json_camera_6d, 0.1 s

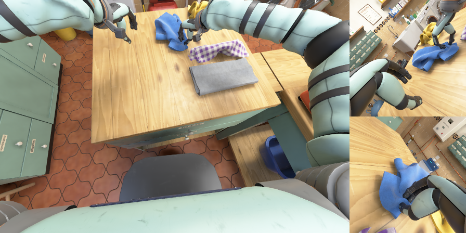R 44 -340 530, -11 24 96, -64 -76 12, 11, tips 14 33 101, 18 56 104, 3 56 104. L -151 -290 406, 5 10 99, -29 95 -8, 40, tips 12 -13 104, 17 -65 105, 3 -65 105. Base. Head -6 54. Camera 1220, 3 -34 -94
{"right": {"position": [0.044, -0.340, 0.530], "rotation": [-0.759, 0.605, -0.242, -0.642, -0.758, 0.117], "gripper": 0.011, "thumb": [0.014, 0.033, 0.101], "index": [0.018, 0.056, 0.104], "middle": [0.003, 0.056, 0.104]}, "left": {"position": [-0.151, -0.290, 0.406], "rotation": [0.954, 0.287, -0.082, -0.294, 0.952, -0.081], "gripper": 0.040, "thumb": [0.012, -0.013, 0.104], "index": [0.017, -0.065, 0.105], "middle": [0.003, -0.065, 0.105]}, "base": [0.000, 0.000, 0.000], "head": [-0.100, 0.949]}

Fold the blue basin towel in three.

{"right": {"position": [0.046, -0.335, 0.537], "rotation": [-0.758, 0.606, -0.241, -0.644, -0.754, 0.131], "gripper": 0.000, "thumb": [0.015, 0.041, 0.098], "index": [0.017, 0.044, 0.101], "middle": [0.003, 0.051, 0.103]}, "left": {"position": [-0.151, -0.290, 0.407], "rotation": [0.954, 0.287, -0.082, -0.294, 0.952, -0.083], "gripper": 0.040, "thumb": [0.012, -0.013, 0.104], "index": [0.017, -0.065, 0.105], "middle": [0.003, -0.065, 0.105]}, "base": [0.000, 0.000, -0.001], "head": [-0.100, 0.948]}
